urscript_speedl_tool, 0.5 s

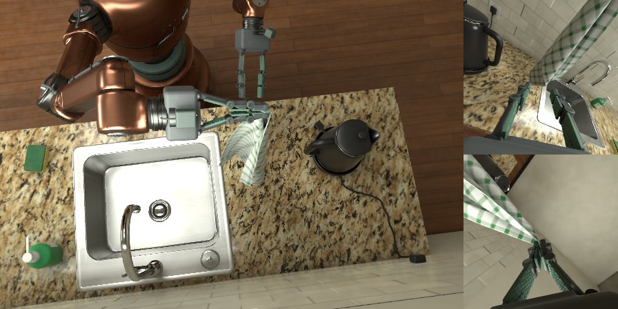R 54 699 231, 98 18 9, 1 -53 85, 2. L 64 1093 425, -1 41 -91, -94 -33 -14, 50. Camera 2238, 0 98 20, 100 0 0

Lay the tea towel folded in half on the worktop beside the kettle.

speedl(in_tool([0.000, 0.002, 0.003, -0.01, 0.02, -0.03]), a=5) # right
rq_move(255) # right
speedl(in_tool([-0.031, 0.011, 0.016, 0.02, 0.00, 0.47]), a=5) # left
rq_move(163) # left
